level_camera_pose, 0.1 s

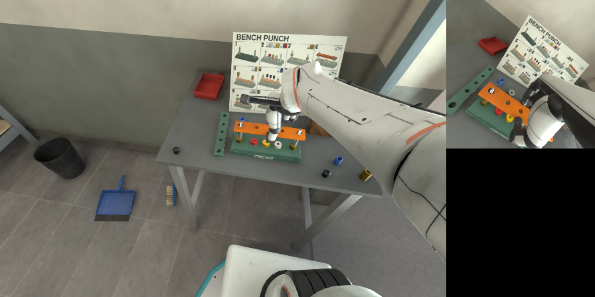R 156 501 478, -2 100 -2, 17 2 98, 19, tips 25 38 155, 25 93 156, 9 64 89, -14 61 80, -31 59 72. Base. Camera 597, 0 78 63, 100 0 0
R539625369498600498517502598019t500500500i500500500m500500500r500500500l500500500 B500500500

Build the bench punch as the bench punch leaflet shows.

R539626369498600498517503598004t502521491i503480491l501500500
